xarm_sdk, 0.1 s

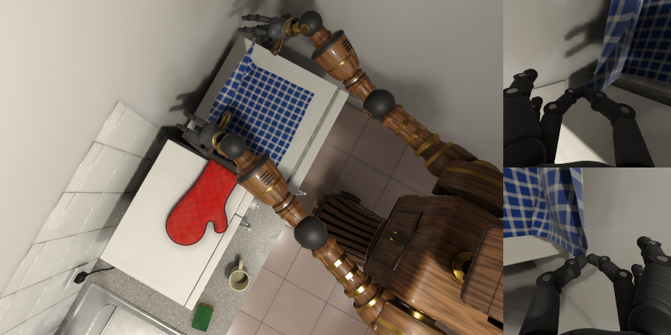R 874 -423 285, 71 16 -69, 67 15 72, 0, tips 0 -8 145, 23 78 145, 0 7 147, -23 77 145. L 873 -9 315, 62 -6 -78, -78 -2 -62, 0, tips 0 4 143, 23 -77 145, 0 -6 148, -23 -78 145. Camera 616 99 1385, 4 -8 -100, -88 -48 0
right.set_servo_cartesian([873.7, -422.7, 285.3, 133.6, -0.3, 102.9])
right.set_gripper_position(0)
right.move_thumb(0.0, -8.4, 144.9)
right.move_index(23.0, 77.7, 144.7)
right.move_middle(0.0, 6.9, 147.2)
right.move_ring(-23.0, 77.2, 145.0)
left.set_servo_cartesian([872.8, -8.9, 315.3, -141.2, -3.4, -91.2])
left.set_gripper_position(0)
left.move_thumb(0.0, 3.5, 143.4)
left.move_index(23.0, -77.4, 144.9)
left.move_middle(0.0, -6.3, 148.3)
left.move_ring(-23.0, -77.6, 145.0)

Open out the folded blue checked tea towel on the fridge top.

right.set_servo_cartesian([849.1, -427.0, 249.6, 140.3, -0.2, 107.4])
right.set_gripper_position(1)
right.move_thumb(0.0, 23.6, 123.4)
right.move_index(23.0, 77.8, 144.7)
right.move_middle(0.0, -38.8, 109.4)
right.move_ring(-23.0, 78.1, 144.8)
left.set_servo_cartesian([853.9, -29.0, 286.2, -145.1, -4.6, -88.7])
left.move_thumb(0.0, -24.9, 123.3)
left.move_index(23.0, -77.8, 145.0)
left.move_middle(0.0, 40.8, 107.8)
left.move_ring(-23.0, -78.1, 145.3)
